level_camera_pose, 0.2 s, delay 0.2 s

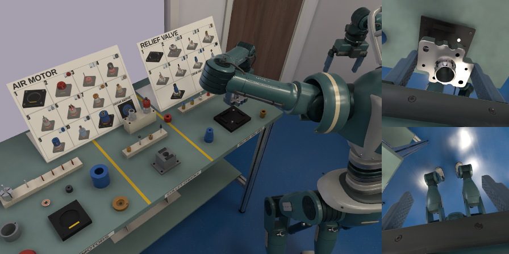R 622 678 1052, 0 100 0, 99 0 11, 110. L 222 798 1004, 0 100 0, 74 0 67, 82. Base. Camera 920, 4 70 72, 100 -5 0
R656670513500600500599500511110 L556699501500600500574500567082 B500500500

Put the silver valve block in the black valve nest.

R656669513 L556711500500600500574500567072
